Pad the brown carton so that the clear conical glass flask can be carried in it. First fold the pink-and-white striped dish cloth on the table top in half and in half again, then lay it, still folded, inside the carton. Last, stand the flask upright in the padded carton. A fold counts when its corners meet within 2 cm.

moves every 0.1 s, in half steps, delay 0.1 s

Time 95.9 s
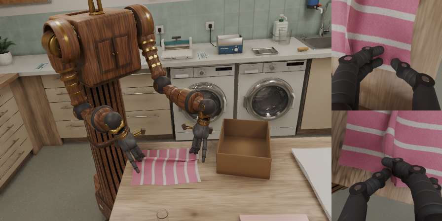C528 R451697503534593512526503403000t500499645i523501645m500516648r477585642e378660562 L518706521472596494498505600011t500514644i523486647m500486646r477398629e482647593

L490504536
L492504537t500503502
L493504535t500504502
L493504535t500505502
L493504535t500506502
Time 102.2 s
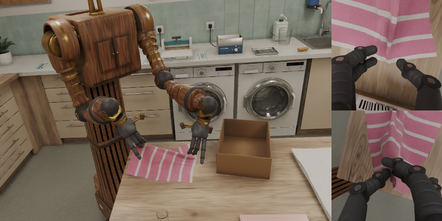C528 R455677504540590517526507404000t500499645i523501645m500516648r477584642e383660555 L515694506469595502498498600034t500527645i523475647m500475647r477397629e486634577

hold
hold
hold
hold
hold
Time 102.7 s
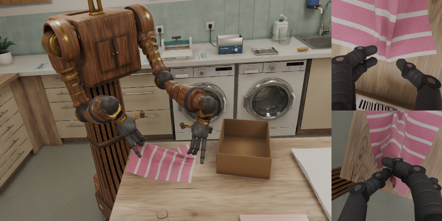C528 R455675504540590518526508404000t500499645i523501645m500516648r477584642e383660554 L515694506469595502498498600034t500527645i523475647m500475647r477397629e486634577

hold
L488506497499506502500t500504500i500496500m500496500
L476514490500512504500t500509500i500491500m500491500
L470518487500514504500
L472518488498514503500
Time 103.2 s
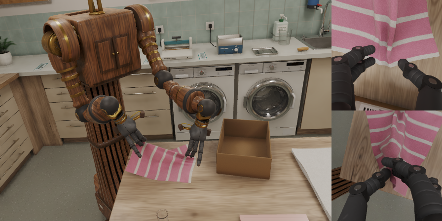C528 R455675504540590518526508404000t500499645i523501645m500516648r477584642e383660554 L511696505467594504506498600046t500533645i523468647m500468647r477397629e485632575

L477520491499512502500
L484520495500508500500
L492520498500504500500
L497520501
L500518500
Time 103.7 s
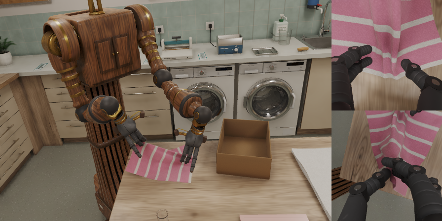C528 R455675504540590518526508404000t500499645i523501645m500516648r477584642e383660554 L507702503467594506512498599051t500535645i523466647m500466647r477397629e485630573

L500518500498500499500
L500516500
L499516502
L500510500
Lm500499500
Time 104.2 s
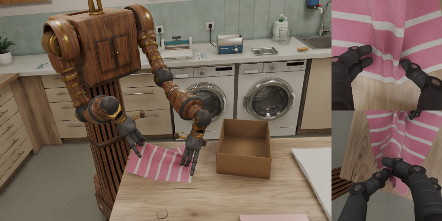C528 R455675504540590518526508404000t500499645i523501645m500516648r477584642e383660554 L507706503467594505513499599050t500535645i523466647m500467646r477397629e486629573

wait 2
Lm500498501
Lt500497500i500504500m500502501
L500506500501500498500t500488500i500512500m500511501
L501506498i500512500
L499506497t500494499i500503499m500503499
L498508499t500484495i500513496m500515496r500503503
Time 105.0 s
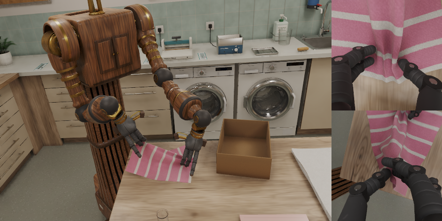C528 R455675504540590518526508404000t500499645i523501645m500516648r477584642e383660554 L507706502468595505513500599037t500527645i523476647m500472647r477397629e486628572

L500506500t500473489i500521493m500524493r500506505
L500504496501500498500t500469486i500524491m500526491r500506505
L500502493t500478490i500517494m500518494r500506505
L497500494t500491497i500506499m500509498r500506505
R499498502 L496498495t500497501i500497504m500506500r500506505
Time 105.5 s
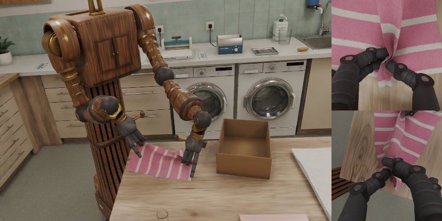C528 R455675503540590518526508404000t500499645i523501645m500516648r477584642e383660554 L507707501468595506513498599000t500506638i523499639m500489642r477404635e487626570

L499498495t500503503i500493505m500502501r500507505
Lt500507504i500490505m500498502r500508505
Lt500507504m500498502r500505503
Lt500505503r500501501
R500500500 Lr500501501
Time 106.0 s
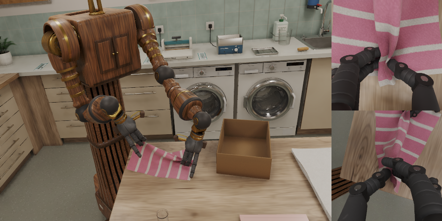C528 R455675504540590518526508404000t500499645i523501645m500516648r477584642e383660554 L507706500469595505513499599006t500512643i523489645m500488645r477409639e488624569

Lr500500499
Lt500502501i500500501r500495496
Lt500503501i500499501r500494495
Lt500500501i500501500m500500501r500493494
L498502503t500497499i500504498m500503499r500495496
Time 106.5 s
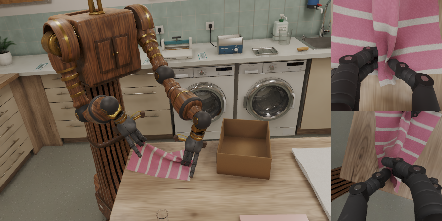C528 R455675504540590518526508404000t500499645i523501645m500516648r477584642e383660554 L507706500469595505513499599006t500512643i523488646m500488645r477408638e488624569

L498500503t500493497i500507497m500506498r500498498
Li500507498r500501500
L498496499t500496499i500503500r500501501
Lt500500501i500499501m500500501r500501501
L500496500t500501501i500497502r500499499
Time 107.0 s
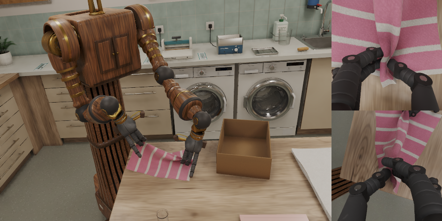C528 R455675504540590518526508404000t500499645i523501645m500516648r477584642e383660554 L506706500468595505513499599001t500509642i523494644m500491645r477411640e487625569

L500494500i500498501r500498498
L499492502t500500501i500500501m500501500
L499488502t500499500r500496497
L500482500i500501500
L500474500m500502500
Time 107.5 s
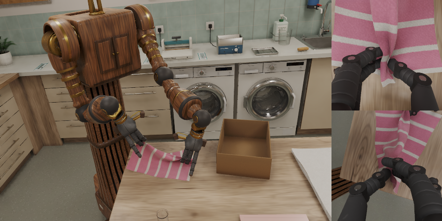C528 R455675504540590518526508404000t500499645i523501645m500516648r477584642e383660554 L507703500469595505513499599001t500510643i523493646m500491646r477413641e486626570

L499470502
L500468500501500503500i500501500
L500474500t500498500
L502486501
hold
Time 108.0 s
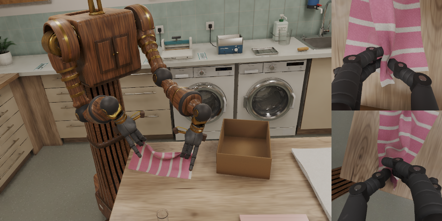C528 R455675504540590518526508404000t500499645i523501645m500516648r477584642e383660554 L507696500468594505513499599001t500509644i523493646m500491646r477413641e485628571

Li500501499m500502499
Lt500498499m500503499
R501496491 L499492497501500503500i500501500
R502484469 L503474488501500505500
R505476447 L508456479501500505500
R507476430497500501500 L508444470501498503500
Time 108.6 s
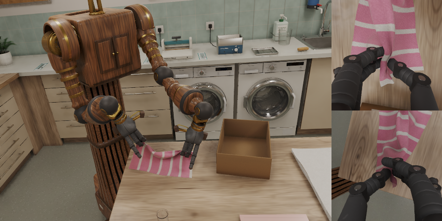C528 R456672497540590518526508404000t500499645i523501645m500516648r477584642e383659545 L507691498465593506513498599000t500509644i523494645m500491646r477413641e488623568

R507476418 L511440462497496498500
R507480414496500502500 L511440453490492497500
R508486412495500504500 L515450444487486495500
R510490408494500503500 L521464433480478491500
R509492406494500503500 L523474425476474490500t500497499i500501499
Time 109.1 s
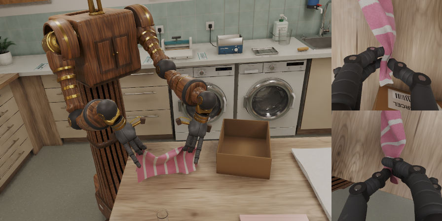C528 R458668473537592515526505404000t500499645i523501645m500516648r477584642e385652522 L511677483469595493502508600000t500509644i523494646m500491646r477413641e491613563

R509492406494500503500t500505497i500499499m500490497 L521482422473472491500t500496499i500502499m500504499r500496497
R508492407494500503500t500507497m500489497r500499501 L521484422471472490500t500495498i500503499m500505498r500497498
R506492411494502503500t500508496i500498499r500498501 L519488428474474489500t500494498i500503499m500506498
R506492422494502503500i500498499m500488496 L517488440477478491500t500493497i500503499m500507497r500498498
R506494443t500510495i500497499m500487495 L511492458481484493500t500492497i500503499m500508497
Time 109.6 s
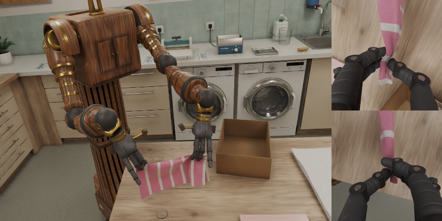C528 R460666447534593510526501403000t500499644i523499644m500516648r477583643e391640505 L517673462483592464479532592000t500508644i523497644m500491646r477413641e491606560

R502496464496500502500r500498501 L506496474487490495500t500493497r500498499
R500498484t500509496i500499500r500498501 L504498489t500497498i500499500m500505498
Rt500505497i500502501m500490496r500497501 Lt500498499i500498501m500505499r500495497
Rt500504498i500504502m500491497r500499500 Lr500495497
Rr500501499
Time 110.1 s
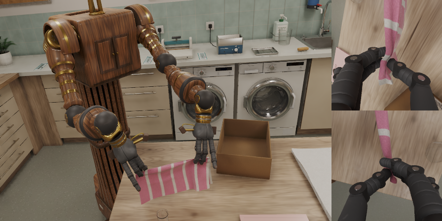C528 R461666442533594509526500403000t500499644i523499644m500516648r477580644e392638503 L518672458486590459476538590000t500509644i523496645m500491647r477411640e491606559

Rr500503498 Lr500497498
Rr500503498
Lm500504498
Rr500502499
Lr500499499
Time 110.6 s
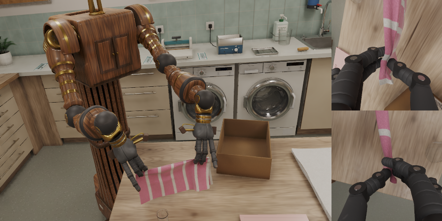C528 R461666442533594509526500403000t500499645i523501645m500516648r477583642e392638503 L518672458486590459476538590000t500509644i523495645m500491647r477408638e491606559

hold
R501500503 L499500502
R495510516497500498500 L497508512500500504500
R490522533492500498500 L494520526498500511500
R486532547488500497500 L491530539496500514500
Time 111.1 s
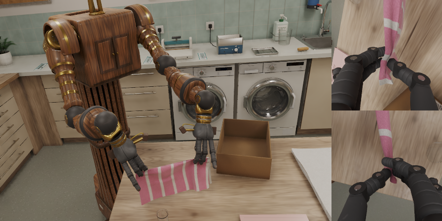C528 R460669446534594506526497403000t500499644i523501645m500516648r477584642e390642507 L518675461483589458475537589000t500509644i523495645m500491647r477411640e490612562

R485536554486500496500 L490532545495500516500
R483540557486500496500 L489534547495500516500t500496499i500501500
R485542556486500496500 L490536545495500513500
R485544554488500497500 L490540545495500513500t500497499
R484546551489500496500 L491540543493500512500
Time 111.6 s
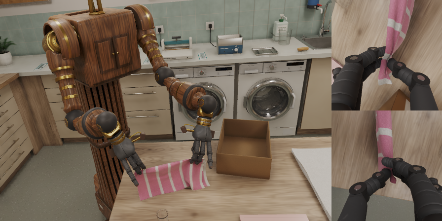C528 R456680461537593493525483405000t500499644i523501645m500516648r477584642e380654526 L515685473471584454469537588000t500508644i523495646m500490647r477411640e487629573

R487546550487500495500 L489540542492500509500t500497499
R487548550486500496500 L489540542493500508500
R488548548488500497500 L490540541491500507500
R488550544488500497500 L491542539491498507500
R489552535489500498500 L492544533493498508500
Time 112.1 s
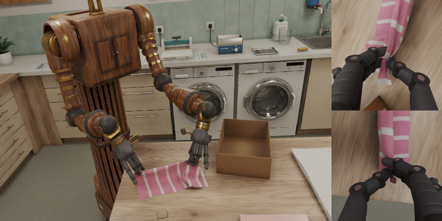C528 R452694474541590482524470408000t500499644i523501645m500516648r477584642e373660547 L512696485465578448466541584000t500508644i523496646m500490647r477411640e483641585

R493552528492500498500 L495542525494500506500
R495542525495500497500 L495534520
R493530524 L495524520499500502500
R494514515498500499500 L496510514
R496504507
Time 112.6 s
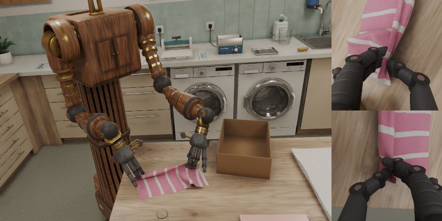C528 R450704480542588478524466409000t500499644i523501645m500516648r477584642e370661558 L510704490463575446465543583000t500508644i523496646m500490647r477411640e482645590

hold
hold
hold
hold
hold
R499498502 L498496503r500497498
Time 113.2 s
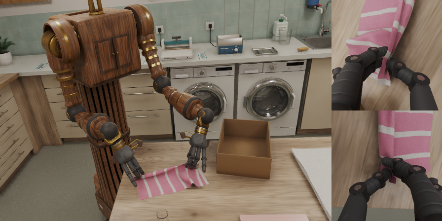C528 R450704480542588478524466409000t500499644i523501645m500516648r477584642e370661558 L510704490463575446465543583000t500508644i523496646m500491647r477411640e482645590

R500496504t500500499i500504500m500494497r500503499 L499496506t500500499i500498500m500502499
R499496506t500488501i500513502m500501499r500510494 L499496506t500508501i500490501m500494500r500490492
R497496505t500477501i500522502m500508499r500513491 L499494506t500515501i500483501m500487500r500492494
R498496503t500476500i500521501m500510499r500513491 L498494508t500516501i500483501m500486500
R500494504t500482500r500510492 L496496511r500495496
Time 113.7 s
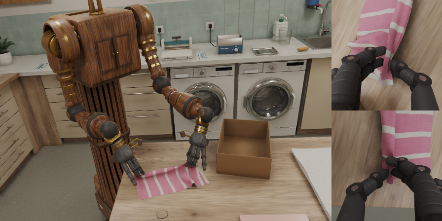C528 R450703481542588478524466409015t500486645i523515647m500519647r477594636e370661559 L510703492463575445464543583015t500517645i523485646m500483647r477406636e481646592

R498486508m500504500r500506495 L493496524r500496497
R497474510r500502498 L490492536r500496497
R498464508 L486486543r500496497
R499458506r500503498 L488474540r500496496
R499454497r500504496 L497458521503502502500
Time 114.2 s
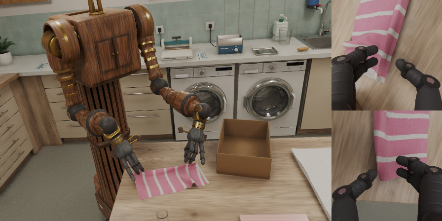C528 R450696483542588478524466409034t500473645i523525647m500525647r477599632e371661560 L508700500463575445464543583032t500525645i523476647m500476647r477401632e476652600

R503454488r500503497 L504446500511504502500r500497497
R506456478 L515450483524508503500
R509456473 L521462475537510504500
R508460475 L524468475537512504500
R505466480 L522472478533510503500
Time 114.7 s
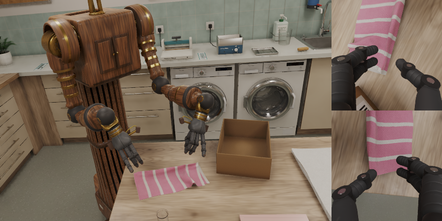C528 R451684479542588478524466409035t500473645i523525647m500525647r477603629e373661552 L511688498459584464469524592032t500526645i523476647m500476647r477398629e485641586

R504474486 L515476486527508502500
R502482492 L510482492516504500500
R500490496 L504492498507502500500
hold
hold
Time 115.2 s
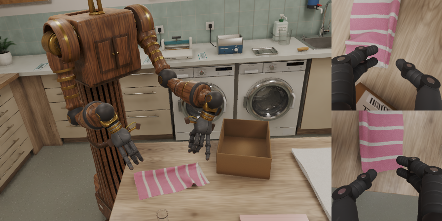C528 R452679475542588478524466409035t500473645i523525647m500525647r477603629e374660548 L514684496456588482474507596032t500526645i523476647m500476647r477397629e491631577

R516496496503500502500t500505500i500496500m500496500 L501478505497500501500
R536492491508502502500t500512500i500489500m500489500 L506454510496500500500
R555490486514502504500t500508498i500494499m500494499r500498502 L510432515493500500500
R567490484516502505500t500503500i500498500m500498500r500500501 L511418521491500499500
R576486482518502506500t500502499i500499499m500498499 L517416531487498499500
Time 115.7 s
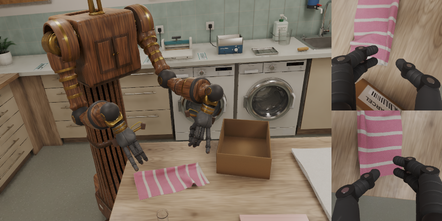C528 R461678473540590484524473407019t500481644i523518646m500518646r477602629e389657541 L515672499456587478474511596032t500526645i523476647m500476647r477397629e490634580

R578486479520502505500t500513496i500490497m500489497r500497502 L523420544482496499500
R579484480519502504500t500502500i500498500m500497500r500500499 L531430558479494497500
R578484481519504504500t500501501i500498501m500498501r500502498 L535444570475492495500
R568486482516504505500t500505499i500497500m500497500r500503497 L536456572472492493500
R560488484514502504500t500516493i500487495m500487495r500501500 L534464569474492494500
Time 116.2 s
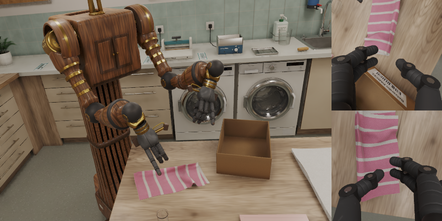C528 R482674467535594501522493403011t500485644i523515646m500514646r477599633e409645527 L523653513463583458469532590032t500526645i523476647m500476647r477397629e496644598

R544490489511502502500t500501500i500499500m500498500r500504497 L525474552480494495500
R526494492506502501500t500494503i500503502m500505502 L516484532488496497500
R512498495503500499500 L507492516494498499500
Rm500504501
R498498499
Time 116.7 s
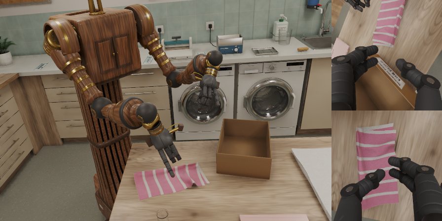C528 R491673465533594507521500402009t500486645i523513646m500513646r477602630e415639522 L529648523468577445467545583032t500526645i523476647m500476647r477397629e500647611

Rt500499500i500501500
hold
R500508500e500510500 L499508502e500508500
R500524500e500524500 L499524502e500524500
R498538499e499538502 L500538500e500538500
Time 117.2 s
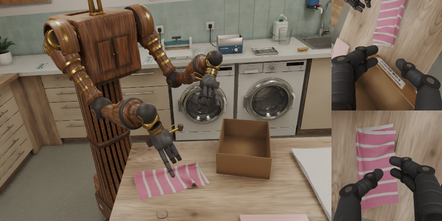C528 R491673465534594507521500402011t500485645i523514646m500514646r477602630e415640522 L528649523468577445467545583032t500526645i523476647m500476647r477397629e500648611

R500548500e499544502 L501548498e497544501
R500552500e499544502 L500552500e496544502
R499542502e499542502 L499542502e499542502
R499538502e500540500 L499538502e500540500
R499538502e500540500 L500538500e500540500
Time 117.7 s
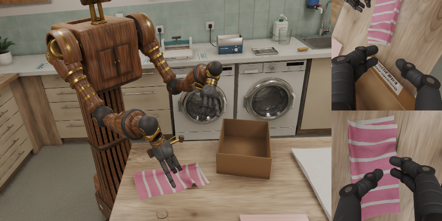C528 R491687465533594507521500402011t500485645i523514646m500514646r477602630e415654522 L529663523468577445467545583032t500526645i523476647m500476647r477397629e500661612

R500536500e500540500 L498536499e501538498
R500524500e503536499 L498524499e505536496
R500508500
hold
hold
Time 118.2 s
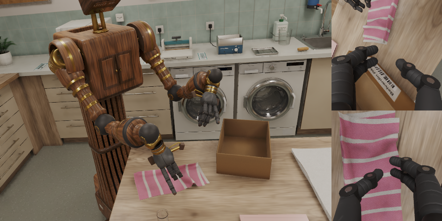C528 R491694465533594507521500402011t500485645i523514646m500514646r477602630e415660522 L528669522468577445467545583032t500526645i523476647m500476647r477397629e500668611

hold
hold
R508520502
R517538503
R522542506
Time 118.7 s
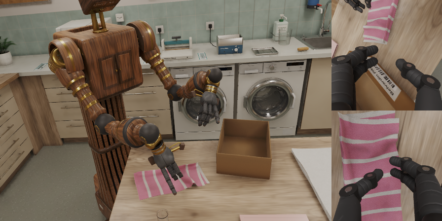C528 R492697465533594507521500402011t500485645i523514646m500514646r477602630e415660522 L528669523468577445467545583032t500526645i523476647m500476647r477397629e500668611

R525538505500500500500
R528528507
R533514508
R533506508500500500500
R533500508
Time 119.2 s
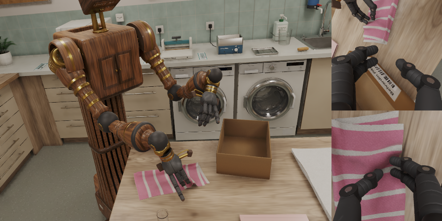C528 R500705467533594508521500402011t500485645i523514646m500514646r477602630e420656522 L528669523468577445467545583032t500526645i523476647m500476647r477397629e500668611

R533500508
R534498506
R533498508
R534498509
R533500508
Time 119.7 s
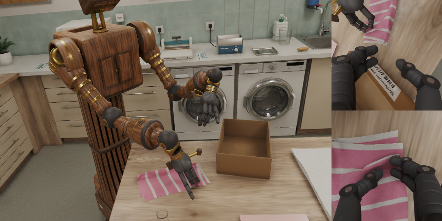C528 R510705469533594508521501402011t500485645i523514646m500514646r477602630e427650521 L528669523468577445467545583032t500526645i523476647m500476647r477397629e500668611

R533498508503500499500
R534496509
R533492508
R520470505
R506448501
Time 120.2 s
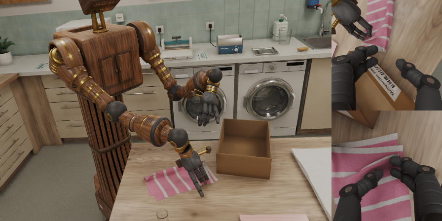C528 R519703471533594509521502402011t500485645i523514646m500514646r477602630e432642519 L528669522468577445467545583032t500526645i523476647m500476647r477397629e500668611

R498448499
R496460500502500501500
R497478501
R500492500
hold
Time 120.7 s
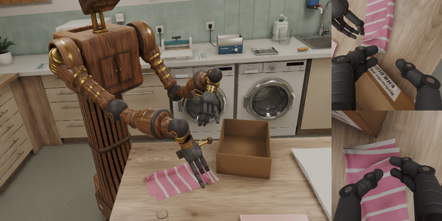C528 R519693471533594509521502402011t500485645i523514646m500514646r477602630e433642519 L528669523468577445467545583032t500526645i523476647m500476647r477397629e500668611

hold
R475498504503500499500t500496500i500504500m500504500
R448496509507500500500t500487500i500513500m500513500
R425496514507500500500t500483500i500517500m500517500
R409494513505500499500
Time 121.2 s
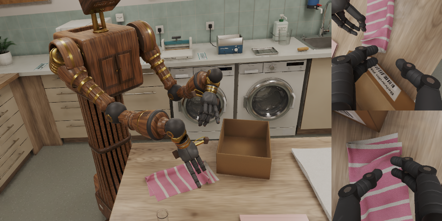C528 R514693472533594512521505402019t500481645i523518646m500518646r477602630e429647521 L528669523468577445467545583032t500526645i523476647m500476647r477397629e500668611

R399496517
R397498518500498500500
R398500519498498499500i500501500m500501500
R397504518497498501500
R402506516497496501500
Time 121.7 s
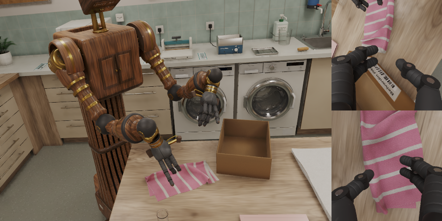C528 R487692476535593513521505402046t500467645i523531646m500531646r477602630e412666529 L528669523468577445467545583032t500526645i523476647m500476647r477397629e500668611

R412506515498496499500
R433504511
R454504508500498500500
R477502503 L502500501
R495500501
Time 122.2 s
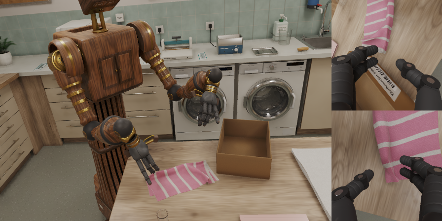C528 R465693480536593511524503403046t500467645i523531646m500531646r477602630e393675533 L528669523468577445467545583032t500526645i523476647m500476647r477397629e500668611

hold
hold
R498514499497500501500t500504500i500496500m500496500
R497530501496500502500t500508498i500495499m500495499r500499501
R498536503496500502500t500503500i500497500m500497500r500500499
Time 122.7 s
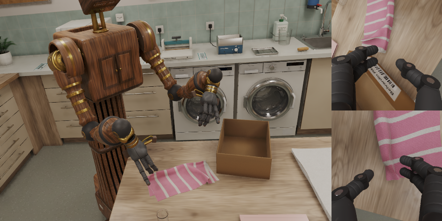C528 R464695480535593511524502403043t500468645i523530646m500530646r477602629e393675534 L528669523468577445467545583032t500526645i523476647m500476647r477397629e500668611

R500536500495500501500t500509498i500493499m500493499r500498501
R499532502495500501500t500517495i500486497m500486497r500495504
R497526501t500499501i500500501m500500501r500502499
R498514499497500501500
Ri500508502m500508502
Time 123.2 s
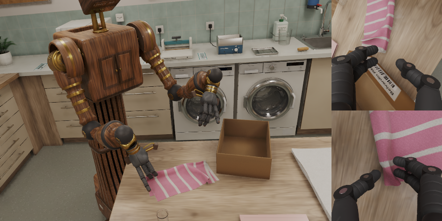C528 R464704480533594507524499403024t500479643i523521646m500521646r477601631e392677538 L528669523468577445467545583032t500526645i523476647m500476647r477397629e500668611

hold
R499498502
Rt500504500i500495500m500495500
R499500502498500499500t500505500
Rt500505500i500495500m500494500
